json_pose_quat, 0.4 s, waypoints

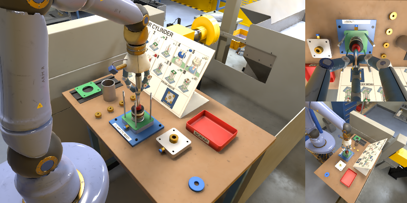R 433 61 175, 0 0 -100, 58 81 0, 8, tips 0 -13 145, 10 6 145, -10 5 144. Base. Camera 1 -407 646, 57 52 -64, 69 -72 3
{"arm": {"position": [0.433, 0.061, 0.175], "rotation": [0.000, 0.307, 0.952, 0.001], "gripper": 0.008, "thumb": [0.000, -0.013, 0.145], "index": [0.010, 0.006, 0.145], "middle": [-0.010, 0.005, 0.144]}, "base": [0.000, 0.000, 0.000]}

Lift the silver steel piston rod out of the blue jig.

{"arm": {"position": [0.434, 0.061, 0.177], "gripper": 0.000, "thumb": [0.000, -0.001, 0.139], "index": [-0.006, -0.004, 0.135], "middle": [0.003, -0.001, 0.136]}}
